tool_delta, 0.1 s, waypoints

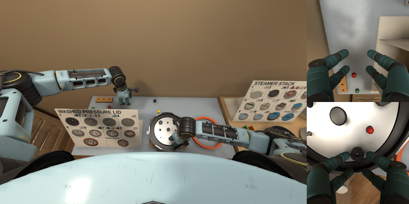R 146 638 100, 3 100 -8, 93 0 36, 30, tips 18 -23 131, 19 23 131, -19 16 129, -19 -16 129. L -171 573 340, 0 100 0, -3 0 -100, 34, tips 18 25 131, 19 -25 131, -19 -25 131, -19 25 131. Base. Head 0 60. Camera 729, 0 87 49, 100 0 0

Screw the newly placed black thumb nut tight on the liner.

R501503498498500480499t500499500i500500500m500506502r500494502 L501500500500500500501t500501500i500500500m500500500r500500500 B500499500 E501498
